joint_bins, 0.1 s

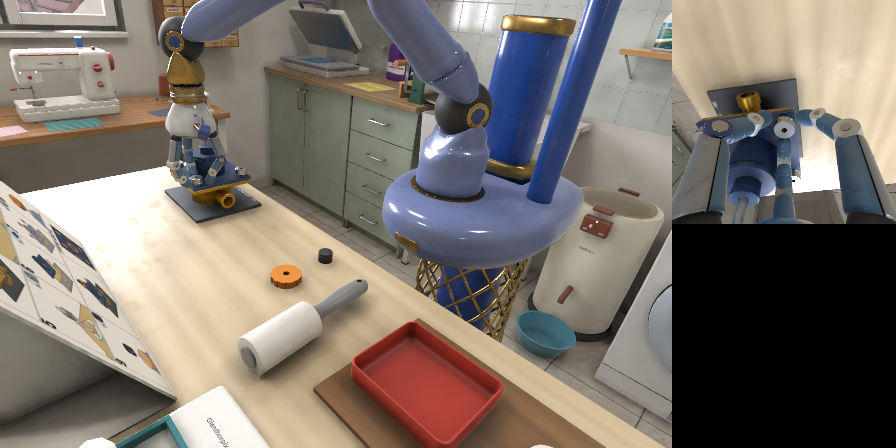R joints 25 39 -13 84 10 58 -2, 500 -297 86, 0 0 -100, 77 -63 0, 33, tips 0 -24 147, 21 12 147, -21 12 146. Torso joints 558. Base. Camera 801 448 410, -60 -64 -48, -75 65 6

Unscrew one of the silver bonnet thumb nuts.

128 128 128 128 128 128 128 54 128 131 128 126 127 128 129 127 128 128 128 128 128
